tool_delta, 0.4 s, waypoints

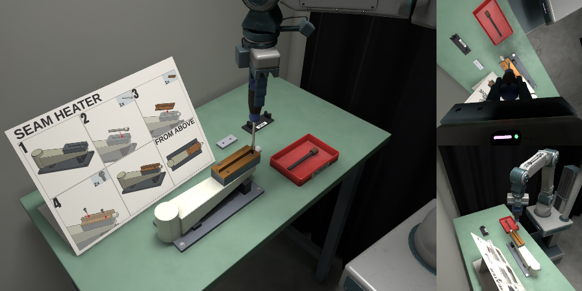R 77 453 682, 0 100 0, 20 0 -98, 31. Camera 730, -1 66 76, 100 1 0

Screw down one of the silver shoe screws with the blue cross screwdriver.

R500501498500500392490
